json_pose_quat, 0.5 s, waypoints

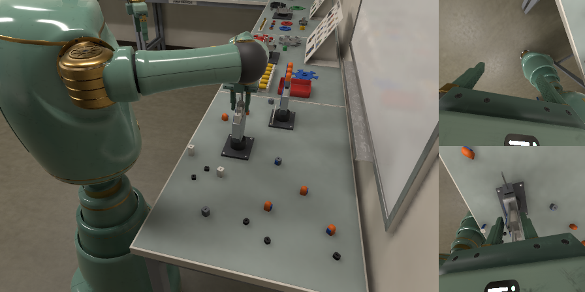R 493 -48 167, 0 0 -100, 77 -64 0, 36. L 293 438 304, 0 0 -100, 0 -100 0, 110. Base. Camera 45 -850 711, 33 72 -61, 91 -42 0
{"right": {"position": [0.493, -0.048, 0.167], "rotation": [0.001, -0.905, -0.425, 0.001], "gripper": 0.036}, "left": {"position": [0.293, 0.438, 0.304], "rotation": [0.000, 1.000, 0.000, -0.001], "gripper": 0.110}, "base": [0.000, 0.000, 0.000]}

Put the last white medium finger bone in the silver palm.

{"right": {"position": [0.487, -0.046, 0.242], "rotation": [-0.002, -0.911, -0.413, 0.003]}, "left": {"position": [0.292, 0.438, 0.304]}, "base": [0.000, 0.000, 0.001]}
